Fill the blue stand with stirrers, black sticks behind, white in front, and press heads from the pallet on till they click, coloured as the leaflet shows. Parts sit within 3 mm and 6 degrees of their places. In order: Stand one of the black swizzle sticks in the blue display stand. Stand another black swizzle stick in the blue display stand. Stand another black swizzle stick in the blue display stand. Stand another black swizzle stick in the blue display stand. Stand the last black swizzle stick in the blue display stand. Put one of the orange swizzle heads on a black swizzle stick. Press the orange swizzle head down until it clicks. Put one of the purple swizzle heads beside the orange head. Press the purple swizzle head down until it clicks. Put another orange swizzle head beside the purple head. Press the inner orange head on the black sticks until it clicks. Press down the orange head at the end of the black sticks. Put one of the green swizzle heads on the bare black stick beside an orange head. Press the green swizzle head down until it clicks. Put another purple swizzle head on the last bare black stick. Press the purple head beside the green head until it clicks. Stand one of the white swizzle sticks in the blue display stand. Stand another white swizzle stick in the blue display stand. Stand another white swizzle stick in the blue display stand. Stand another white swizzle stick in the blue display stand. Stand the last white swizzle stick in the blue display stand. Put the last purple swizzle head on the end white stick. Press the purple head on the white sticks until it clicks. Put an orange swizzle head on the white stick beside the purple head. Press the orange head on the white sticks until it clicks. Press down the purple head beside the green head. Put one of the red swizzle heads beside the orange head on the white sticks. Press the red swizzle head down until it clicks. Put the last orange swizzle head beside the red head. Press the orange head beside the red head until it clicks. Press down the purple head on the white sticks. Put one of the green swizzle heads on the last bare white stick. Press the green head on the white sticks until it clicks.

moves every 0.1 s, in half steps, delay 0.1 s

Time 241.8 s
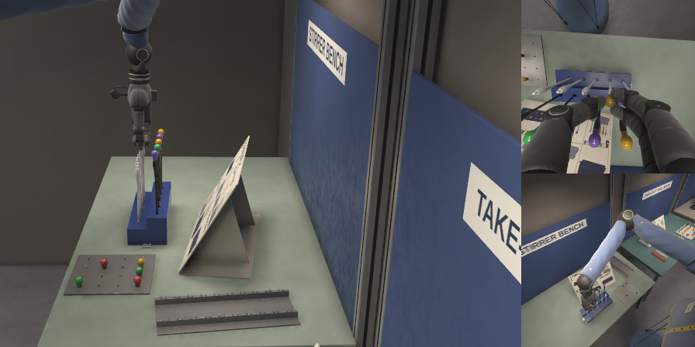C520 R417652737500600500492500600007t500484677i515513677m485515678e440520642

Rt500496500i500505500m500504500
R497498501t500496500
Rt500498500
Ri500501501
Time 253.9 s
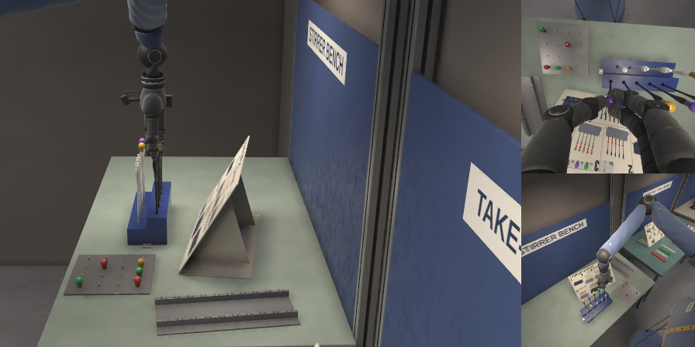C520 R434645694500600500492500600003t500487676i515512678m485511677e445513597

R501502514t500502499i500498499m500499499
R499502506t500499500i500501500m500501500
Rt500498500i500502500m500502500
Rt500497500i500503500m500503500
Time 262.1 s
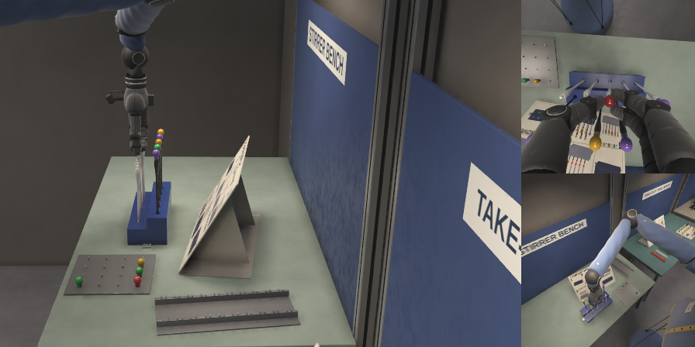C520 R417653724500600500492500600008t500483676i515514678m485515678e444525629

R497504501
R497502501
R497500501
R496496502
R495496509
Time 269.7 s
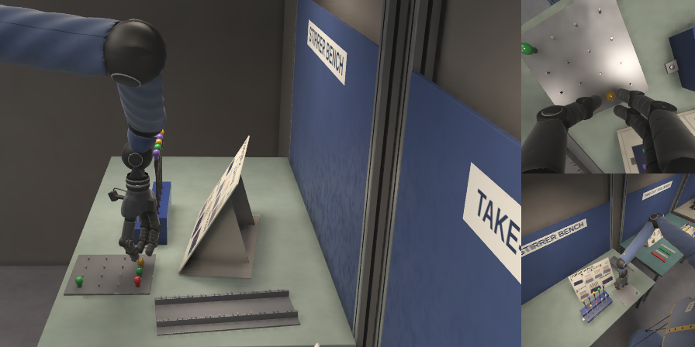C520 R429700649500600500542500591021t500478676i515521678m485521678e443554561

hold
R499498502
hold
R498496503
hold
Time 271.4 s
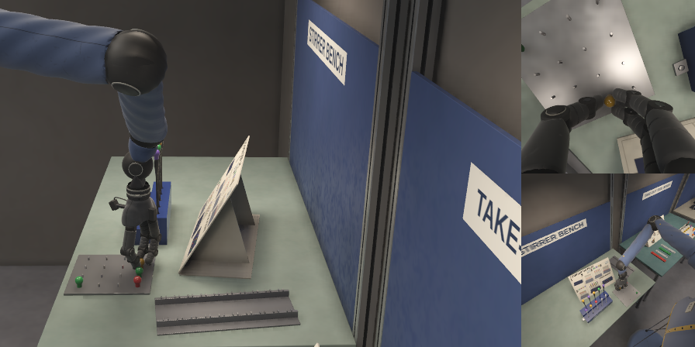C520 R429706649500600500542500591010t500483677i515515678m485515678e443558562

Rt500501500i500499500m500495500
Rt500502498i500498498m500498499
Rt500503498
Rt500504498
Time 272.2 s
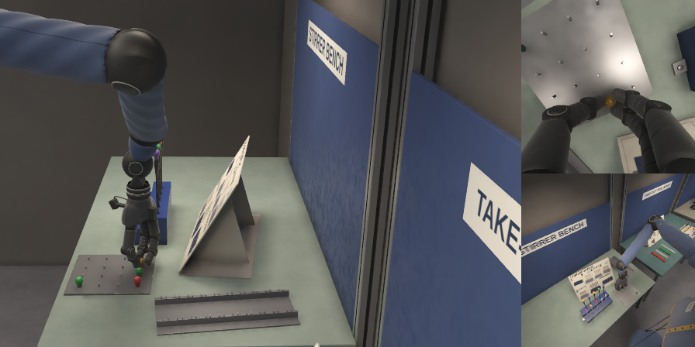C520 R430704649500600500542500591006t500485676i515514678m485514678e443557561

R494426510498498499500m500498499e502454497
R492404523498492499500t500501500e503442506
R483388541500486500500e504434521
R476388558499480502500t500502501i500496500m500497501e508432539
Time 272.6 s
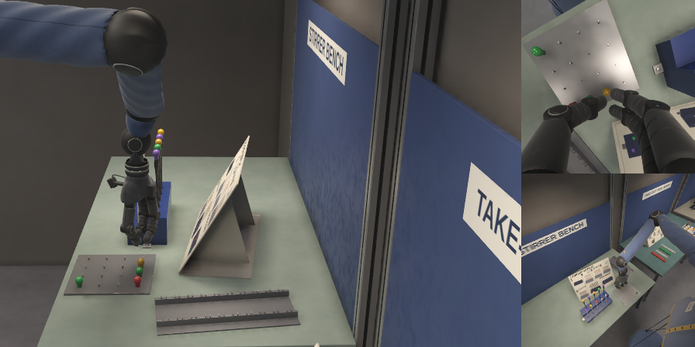C520 R428686653501600501537499593003t500487675i515512678m485512677e444545563

R468386572499476502500t500502501e509428556
R464390576497476501500t500503501i500496500m500497501
R462406575497478501500t500504500i500497500m500496500
R476446546499486502500t500502499m500498499
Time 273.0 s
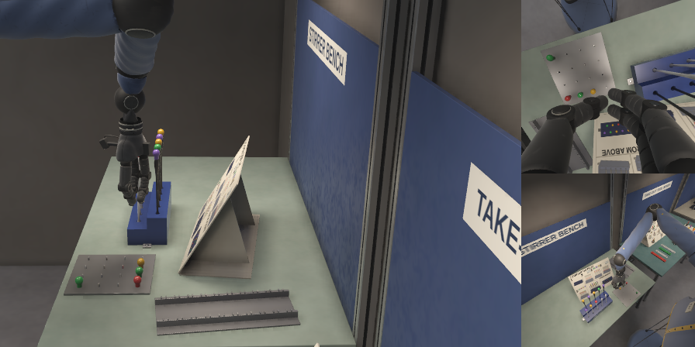C520 R422664668501600500522500598000t500490676i515508678m485509678e446531576

R490480517t500502499i500498499m500497499
Rt500502499i500498499
hold
R498490499t500501500i500499500m500500499
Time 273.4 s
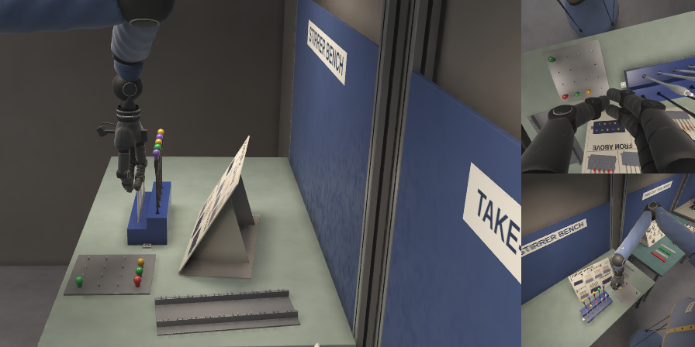C520 R421662670500600500519500598000t500492676i515507677m485507677e446530577

R499470497t500495500i500505500m500505500
R506458481500502500500t500488501i500512501m500512501
R518456453498506499500t500487501i500514501m500513501
R527478428498512499500e478486409
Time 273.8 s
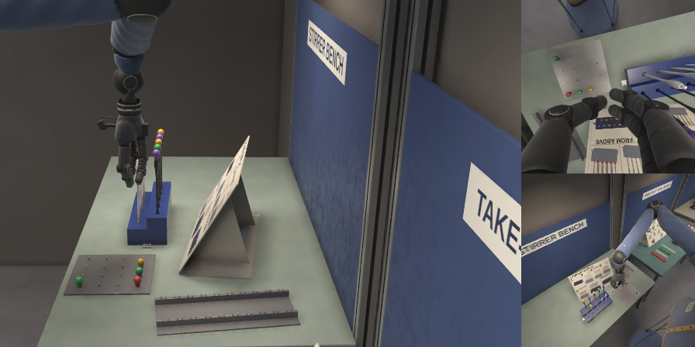C520 R423655665500600500521500598012t500482676i515516678m485516678e444526570

R534516416500516500500e477514404
R531558421500516500500e482544418
R522592441500516500500t500499500e491564447
R511612469498516499500e503574479
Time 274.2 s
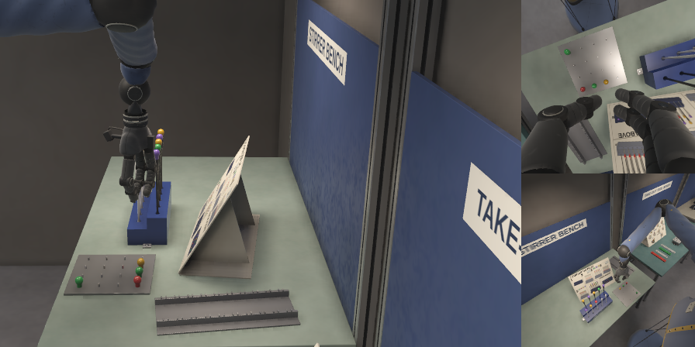C520 R429665649500600501532500595021t500478677i515521678m485521678e440532554

R500620491498516499500e510578503
R494614503499512497500e511578518
R490602506501510498500e509570517
R489584507501506498500
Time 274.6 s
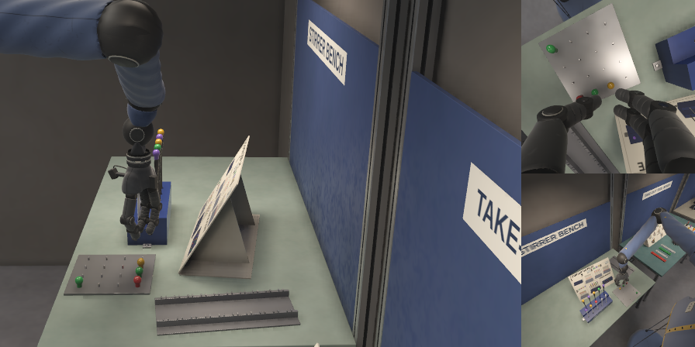C520 R430690648499600499541501591021t500477677i515521678m485521678e443548558

R494562506501504498500
R495540504
R496518502
R496502502
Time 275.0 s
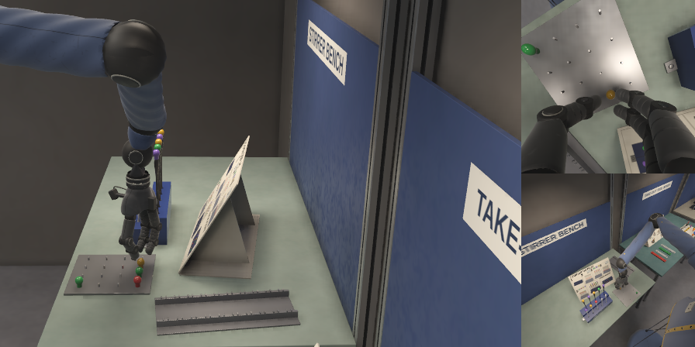C520 R429700649500600500543501590021t500477677i515521678m485521678e443555561

hold
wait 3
R498498499
hold
hold
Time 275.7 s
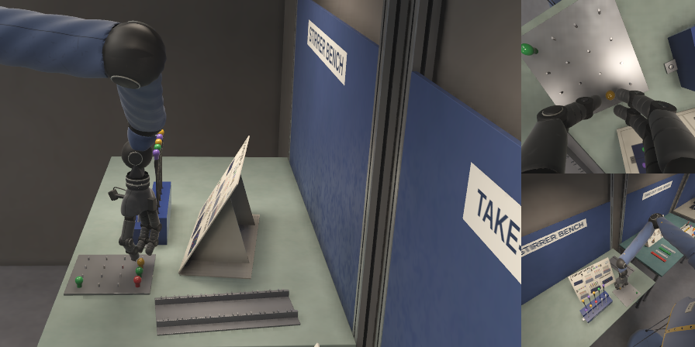C520 R429700649500600500542500591021t500477677i515521678m485521678e443555560

hold
R496512502
R497526505
R497530505
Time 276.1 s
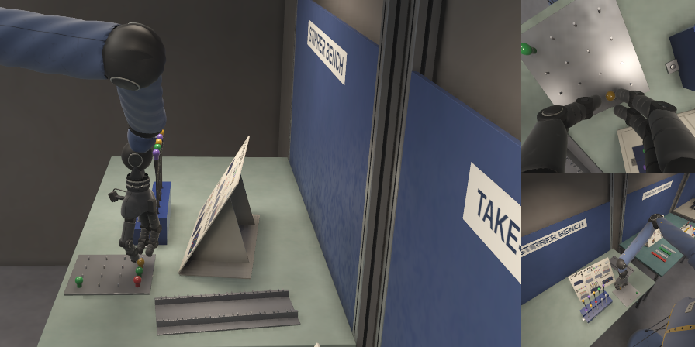C520 R429703649500600500543500591021t500477677i515521678m485521678e443557561

R499522502e500514504
R496514500e500506500
R497504501t500504500i500495500m500496500
R497500501t500505500i500494500m500495500
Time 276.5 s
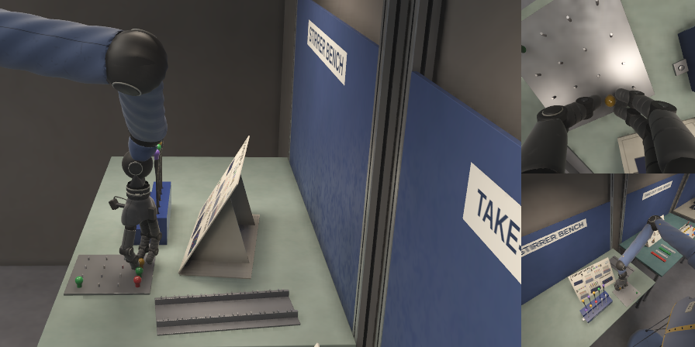C520 R429707649500600500542500591020t500478677i515520678m485520678e444559562

Rt500505500i500494500m500495500
Rt500505500i500494500m500495500
Rt500505500i500494500m500495500
Rt500501500i500498500m500499500
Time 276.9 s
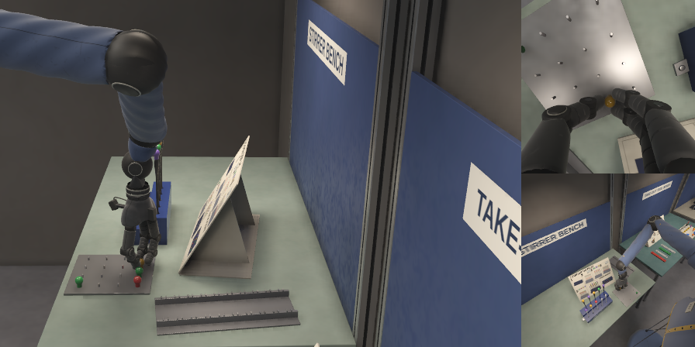C520 R429706649500600500542500591008t500484677i515514679m485514679e444559562

Rt500503498i500497498m500498499
hold
Rt500505498i500496498m500497499
R497494501i500497499
R497488501
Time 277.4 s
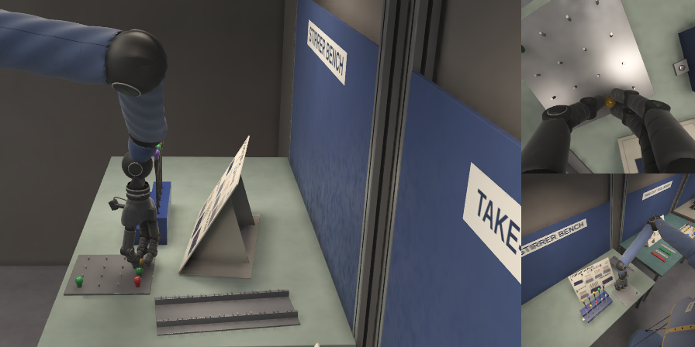C520 R429706649500600500542500591007t500484676i515513678m485515678e444559562

R496472502
R497450505
R495424513500496500500e500454491
R492404523500492500500e503440502
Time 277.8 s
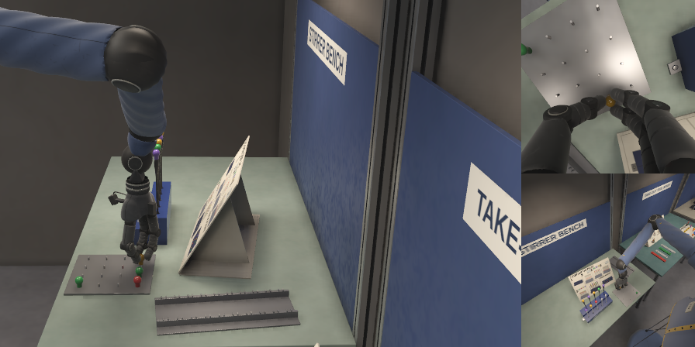C520 R429699650500600500542500591006t500485676i515513678m485514678e443553561

R483388541500484500500e505430519
R478384554498478499500e508428534
R471382566497474501500m500496499e510426552
R463388573499474502500e507430560
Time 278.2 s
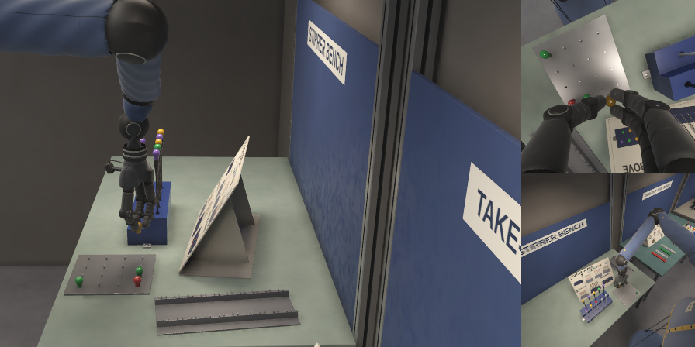C520 R426677658501600501531499595005t500485676i515512678m485514678e445538568

R459394580499474502500e506434570
R459400585499474502500e504436578
R462408595499472502500e502440589
R469418607500472500500e500450601
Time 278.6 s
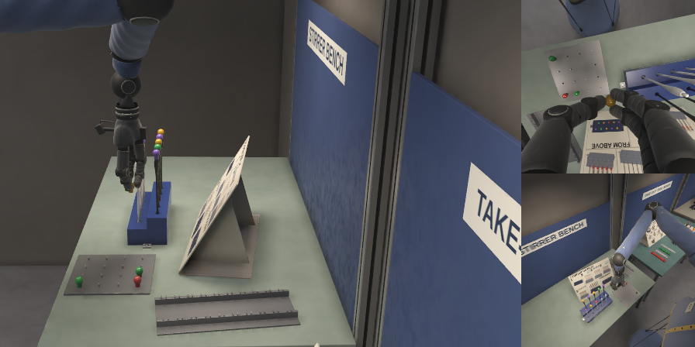C520 R418655675500600501512499599005t500485676i515512678m485513678e446523584

R483440619500472500500e498460607
R499462626499474502500
R515488619499484502500
R524504603500492500500
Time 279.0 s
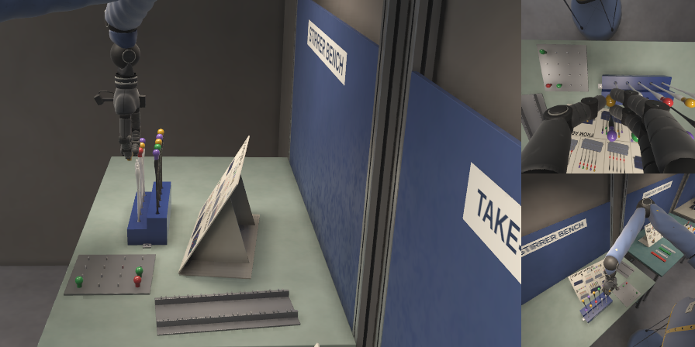C520 R417645699500600500493500600005t500485676i515512678m485513678e445518608

R523516577
R516518553
R507512525e500512521
R500502507e501502503
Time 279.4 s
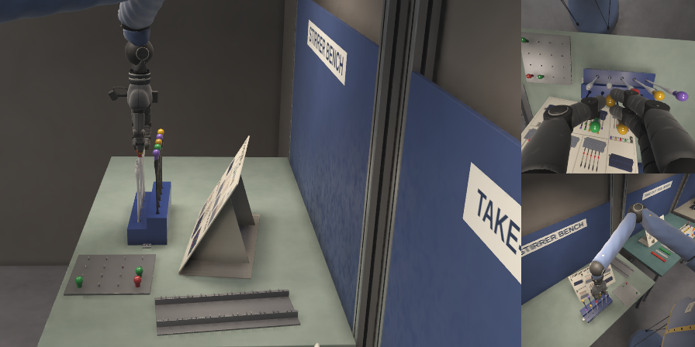C520 R422648714499600499491501600005t500485676i515512678m485513678e445521619

Re501500494
hold
R495498501
R481502494
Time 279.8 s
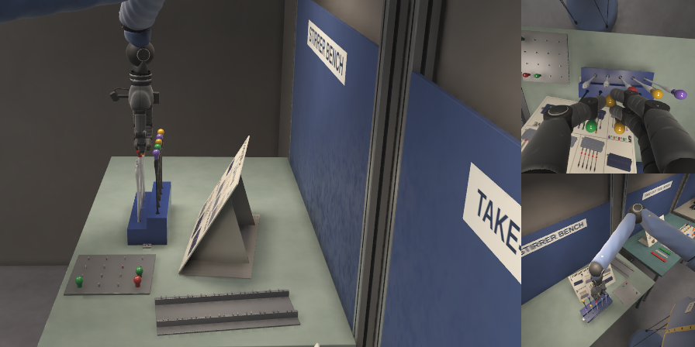C520 R422648714500600500491500600005t500485676i515512678m485513678e445520619

R468506484
R471508486
R483508493
R494510499
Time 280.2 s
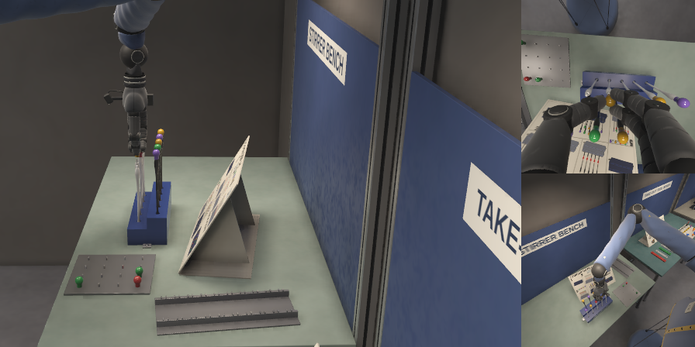C520 R417650712500600500491500600005t500485676i515512678m485513678e445522618

R499510502
R501508503
R501506503
hold
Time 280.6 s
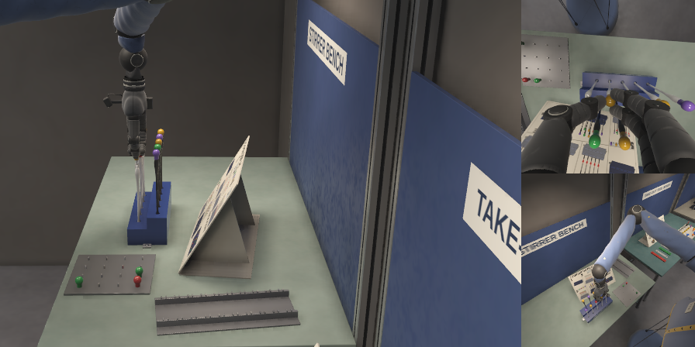C520 R418652712500600500491500600005t500485676i515512678m485513678e446523618

hold
R497496501
R496494502
R495494509
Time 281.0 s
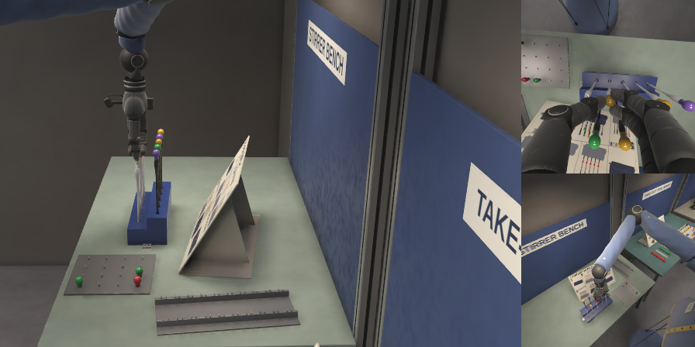C520 R418652712500600500491500600005t500485676i515512678m485513678e446523618

R495496513
R496496511
hold
hold
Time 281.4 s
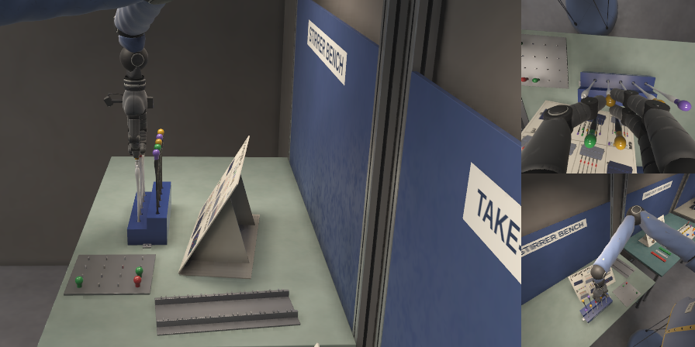C520 R417651714500600500491500600005t500485676i515512678m485513678e445523620

hold
R498502499t500505499i500497500m500495498
R498504499t500506498i500496499m500494497
R502502497
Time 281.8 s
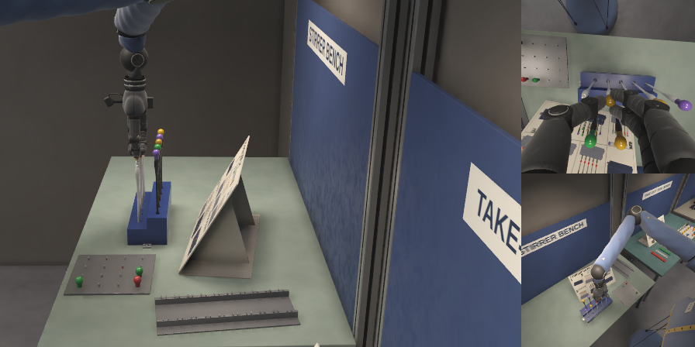C520 R418652713500600500491500600004t500486676i515512678m485512678e446524619

R507500495t500504498m500496498e501498489
R505500496t500501500i500499500m500499500
Rt500499500i500501500m500501501
Rt500498500i500503500m500503501
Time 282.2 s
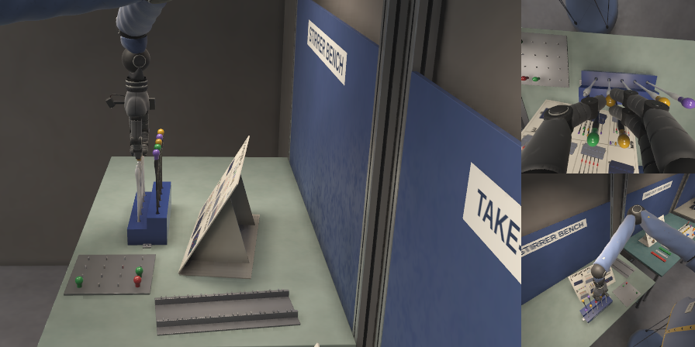C520 R419652712500600500491500600005t500485677i515512678m485513678e446523618

Rt500497500i500504500m500504500
R497500501t500496500i500505500m500505500
Ri500504500m500504500
Ri500504500
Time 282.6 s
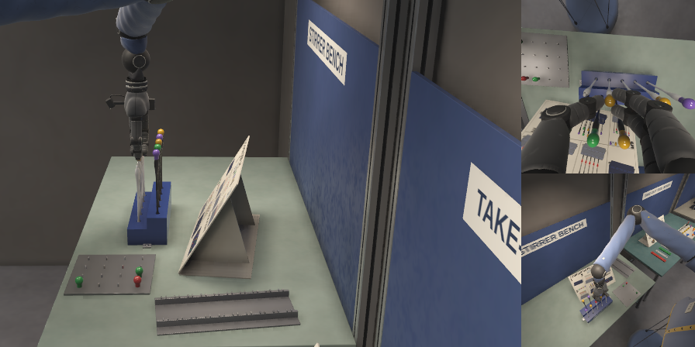C520 R419652712500600500491500600014t500481676i515517678m485517678e446523618

R497496501i500502500
R497494501
R497492501t500504500i500495500m500496500
Rt500505500m500495500
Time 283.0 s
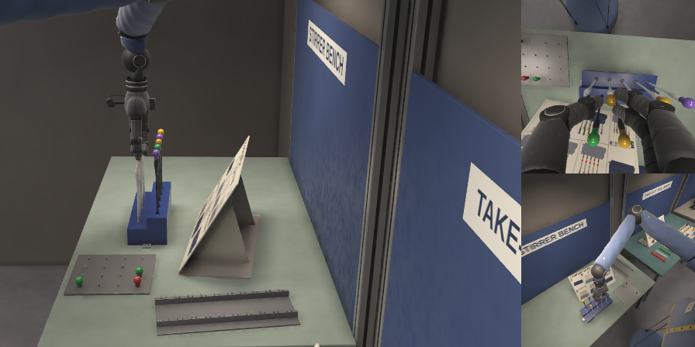C520 R419652712500600500491500600014t500481676i515518678m485518678e446522618

Ri500495500m500495500
Rt500505500i500494500m500495500
Rt500505500m500495500
Rt500499500i500494500m500499500
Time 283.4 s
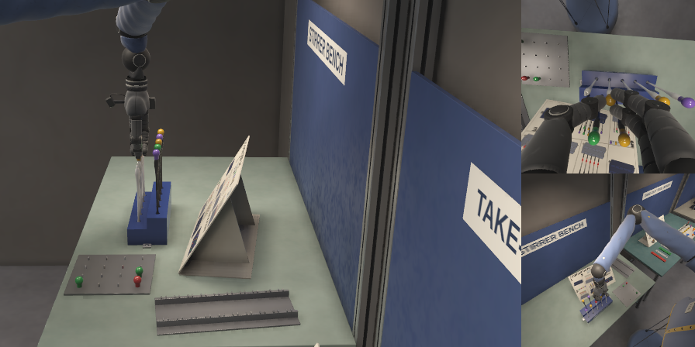C520 R419652712500600500491500600004t500486677i515513679m485513679e446522618

Rt500502499i500497499m500498499
Rt500506497i500495498m500495498
Rt500511496i500494497m500494498
Rt500509497i500496498m500495498
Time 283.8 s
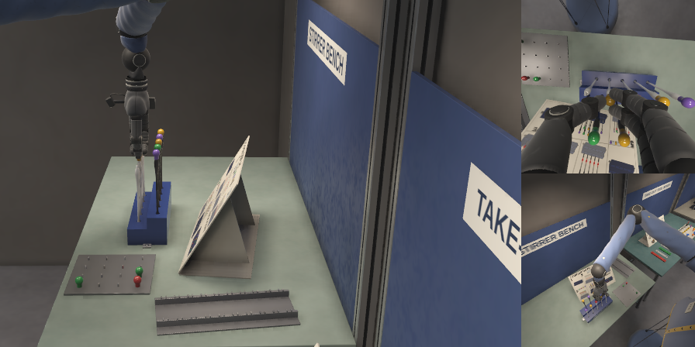C520 R419652712500600500491500600002t500487677i515511679m485512678e446522618

Ri500495498m500495498
R496502502
R496506502m500494498
R497510501t500508497
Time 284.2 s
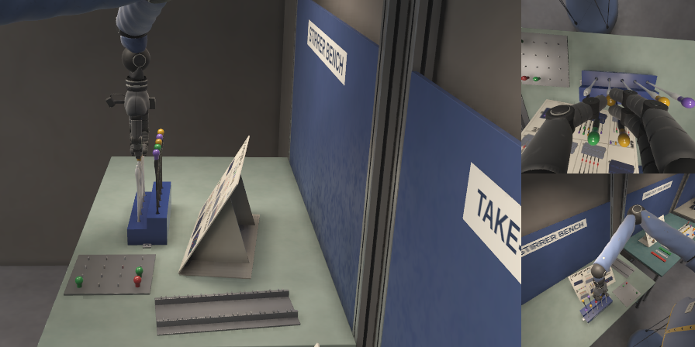C520 R419652712500600500491500600002t500487677i515511678m485512678e446523618

R497514501t500509496i500493497m500493497
R496516500t500510496
R496518500i500493497m500493497
hold
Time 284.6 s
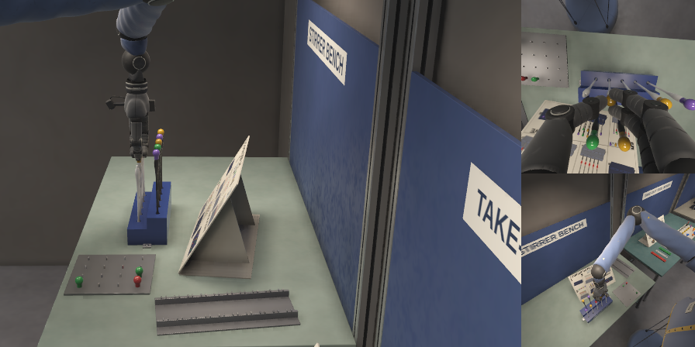C520 R419654713500600500491500600001t500488676i515511678m485511677e446524619

hold
R497508501
R497506501t500509496
Rt500506497i500496498m500496498
Rt500499499i500502500m500501500
R496506500t500495500i500506500m500505500
Rt500494501i500506501m500505501
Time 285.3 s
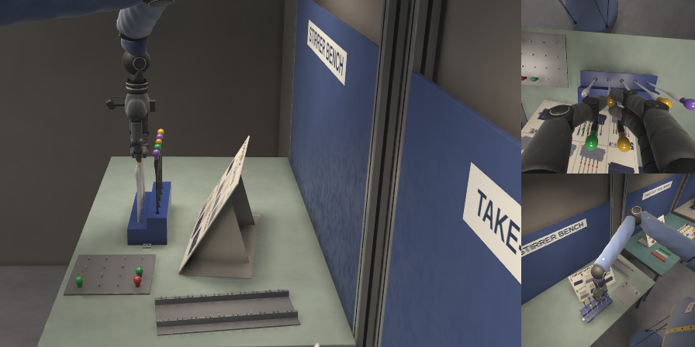C520 R419654713500600500491500600003t500486676i515511677m485512677e446524619

Rt500495501i500506501m500505501
Ri500504501m500504501
R496492500t500499500i500502500m500502500
R495482501t500499500m500502500
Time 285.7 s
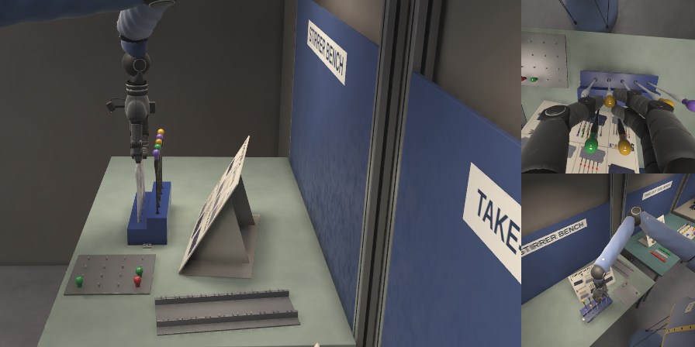C520 R419655713500600500491500600015t500481677i515518678m485518678e446525619

R496468502m500501500
R494454506t500497500i500503500m500503500
R488438521e491460508
R479428541e486454529
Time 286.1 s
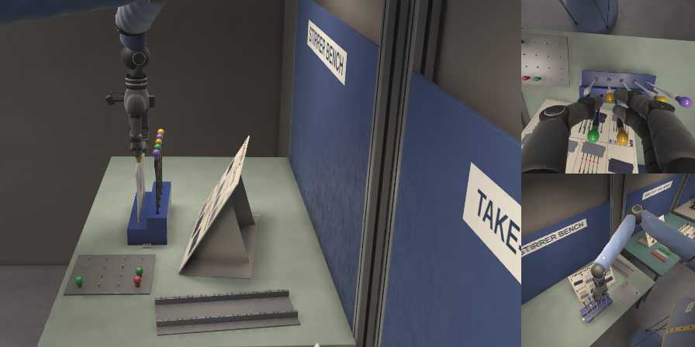C520 R418647713500600500491500600019t500479677i515520678m485520678e445519619

R477430572e482460556
R479444596e478474579
R487476615e477496597
R496510615e478518598
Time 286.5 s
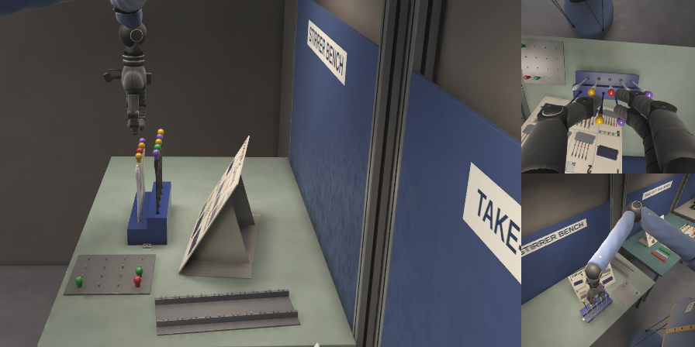C520 R415635729500600500491500600021t500478677i515521678m485521678e440513635

R501540595e484536585
R501558570e489548567
R499558538e496544539
R496548519
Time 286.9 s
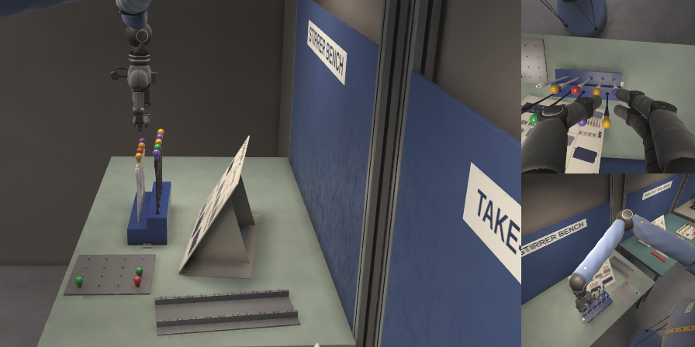C520 R416644748499600499491501600021t500478677i515521678m485521678e437520650

R497528505
hold
hold
hold
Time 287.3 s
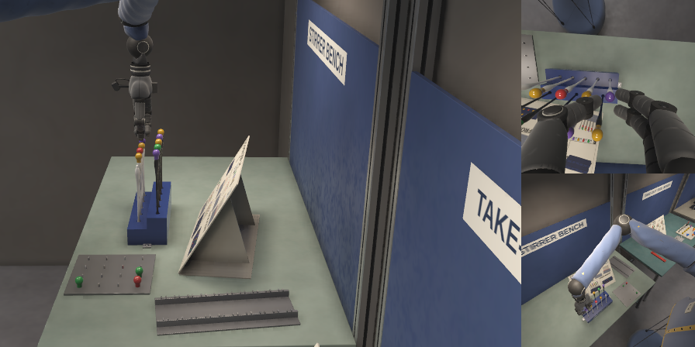C520 R416649749500600500491500600021t500478677i515521678m485521678e437523652

R497508501
R498516499
R498520499
R497514501t500502500i500497500m500497500
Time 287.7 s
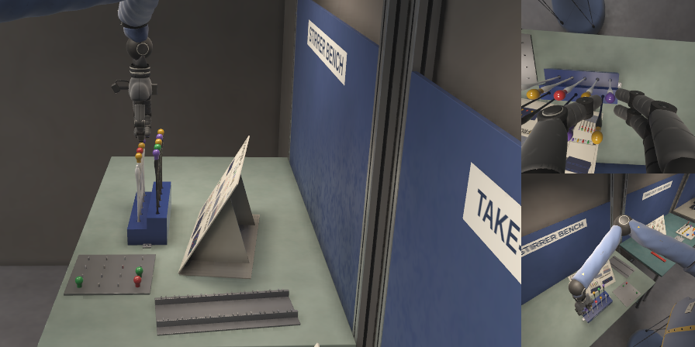C520 R416651749500600500491500600021t500478677i515521678m485521678e437525652

R496510500t500503499i500498499m500498499
Rt500502500i500498500m500498500
Rt500503499i500498499m500498499
Rt500502500i500498500m500498500
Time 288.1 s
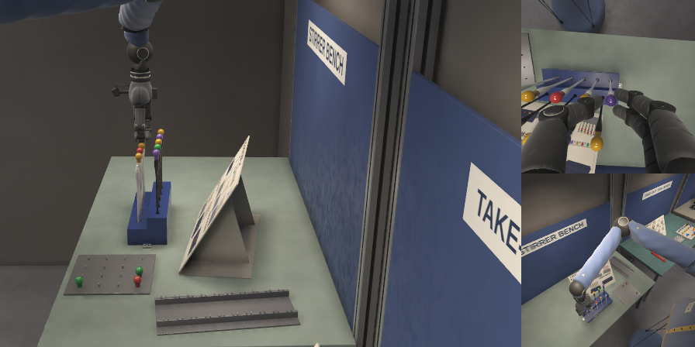C520 R416653749500600500491500600015t500481676i515518678m485518677e437526652

Rt500504500i500496500m500496500
Rm500497501
Rt500504501i500496501m500497501
Rt500504500i500496500m500496500
Rt500505500i500495500m500495500
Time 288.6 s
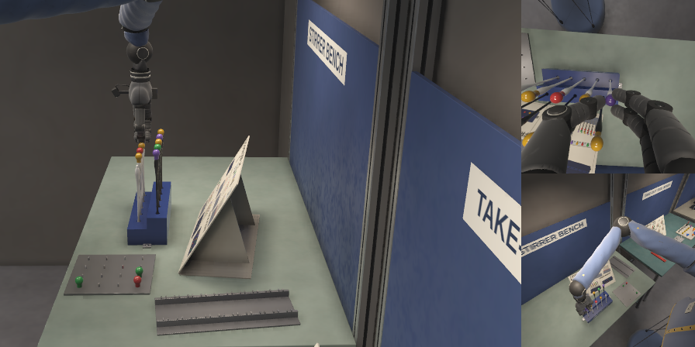C520 R416653749500600500491500600008t500485677i515515678m485515678e437526652

Rt500501500i500499500m500499500
Rt500504498i500497499m500498499
Rt500507496i500494497m500496497
Rt500510495i500492496m500493497
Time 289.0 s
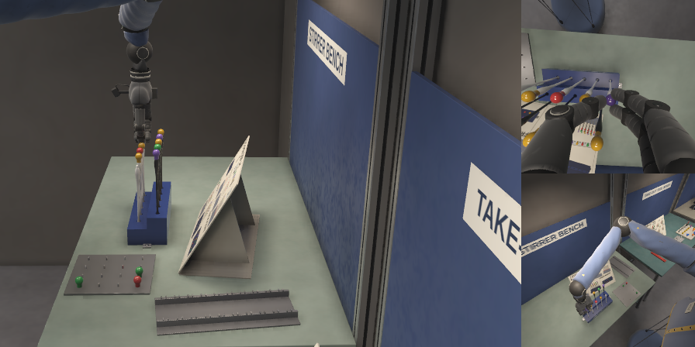C520 R416653749500600500491500600004t500487677i515513678m485513678e437526652

Rm500494498
R496502502t500508497
R497504501i500494498
hold
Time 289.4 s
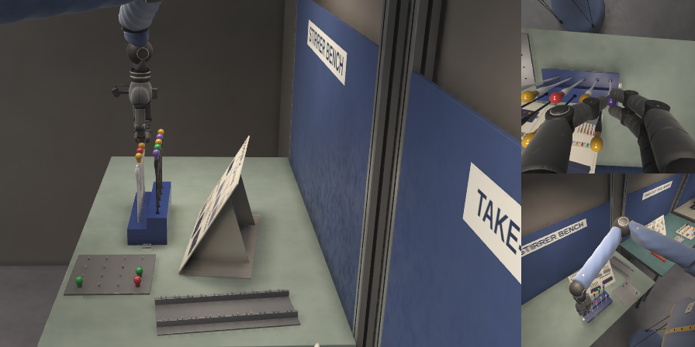C520 R416653749500600500491500600001t500488676i515512677m485511677e437526652

hold
hold
R500504509
R501504514m500495498
Rt500504498i500496499m500497499
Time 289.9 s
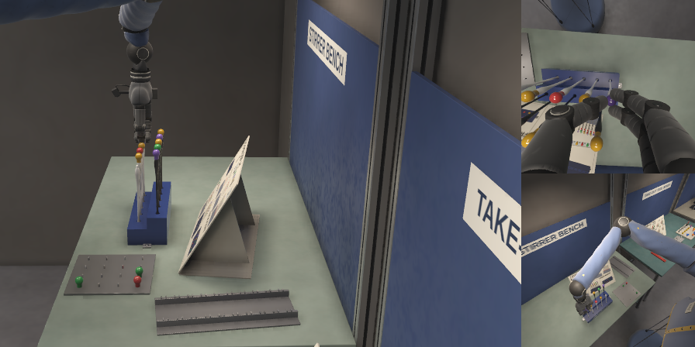C520 R416653750500600500491500600001t500488676i515512677m485511677e437526653

Rt500498500i500501500m500502500
Rt500494501i500504501m500505501
Rt500494501i500505501m500505501
Rt500495501i500505501m500505501
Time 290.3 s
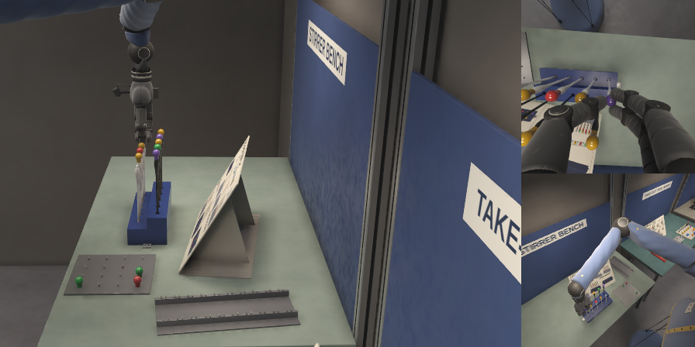C520 R416654750500600500491500600007t500484676i515514678m485514677e437527653

R496496502m500504501
R496490502t500499500i500501500m500501500
R497482501t500499500i500502500m500501500
R497468498i500501500
